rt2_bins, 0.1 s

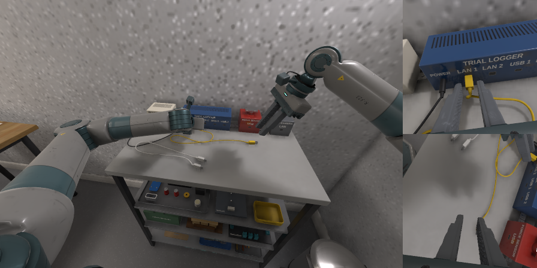R 650 -28 131, 6 37 -93, 88 43 22, 26. L 716 273 41, 79 15 -59, 18 -98 0, 28. Base. Head 20 36. Camera 137 30 451, 76 27 -60, 33 -94 0

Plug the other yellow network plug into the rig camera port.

0 139 127 117 124 135 123 204 123 128 135 127 128 126 200 128 128 128 128 128
